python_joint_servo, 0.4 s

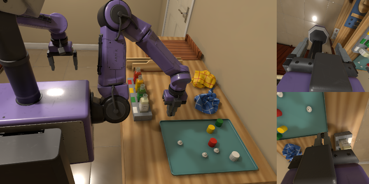R joints 151 -3 -75 137 55 -54 93, 172 -516 145, -1 -1 -100, 5 100 -1, 11. L joints 155 -6 45 92 7 -78 72, 421 -41 249, 0 0 -100, 0 -100 0, 94. Torso joints 760. Base. Camera -415 -202 801, 74 -19 -65, -18 -98 8
right.servo_j([2.640, -0.060, -1.310, 2.383, 0.959, -0.936, 1.629])
right.gripper.move(0.011)
left.servo_j([2.705, -0.101, 0.785, 1.614, 0.127, -1.368, 1.255])
left.gripper.move(0.094)
torso.move(0.760)
base.move(0.000, 0.000, 0.000)

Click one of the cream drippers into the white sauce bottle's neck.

right.servo_j([2.760, -0.336, -0.991, 2.369, 0.941, -1.105, 1.634])
right.gripper.move(0.000)
left.servo_j([2.706, -0.100, 0.785, 1.615, 0.128, -1.367, 1.255])
